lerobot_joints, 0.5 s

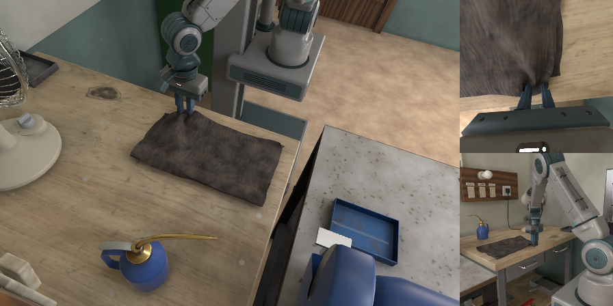R joints 87 31 -31 103 21 51 -36, -119 -470 14, 0 -1 -100, -100 5 0, 18. Torso joints 330. Camera 162 -979 590, -16 59 -79, 93 36 8
{"j1.pos": 87.4, "j2.pos": 31.4, "j3.pos": -31.3, "j4.pos": 103.0, "j5.pos": 21.1, "j6.pos": 50.7, "j7.pos": -35.7, "grip.pos": 17, "t1.pos": 330.1}

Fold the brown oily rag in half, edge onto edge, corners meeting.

{"j1.pos": 87.3, "j2.pos": 32.0, "j3.pos": -31.4, "j4.pos": 102.7, "j5.pos": 20.8, "j6.pos": 51.0, "j7.pos": -35.5, "grip.pos": 7, "t1.pos": 329.8}
